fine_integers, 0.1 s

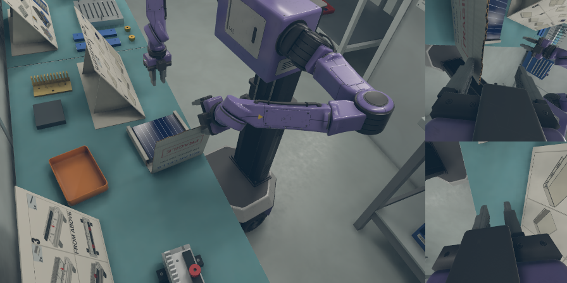R 375 -164 948, 0 0 -100, 100 -4 0, 30. L 410 199 1085, -4 -71 -71, -2 -71 71, 80. Base. Camera 848 800 1820, -42 -51 -75, -83 54 10
37531,-16430,94793,-22683,-21728,-47,2968,41036,19878,108477,23544,-457,-304,7979,0,0,0

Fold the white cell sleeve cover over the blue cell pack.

37542,-16447,94782,-22676,-21722,-49,2968,41765,17477,108693,23486,-449,-257,7966,2,0,-1
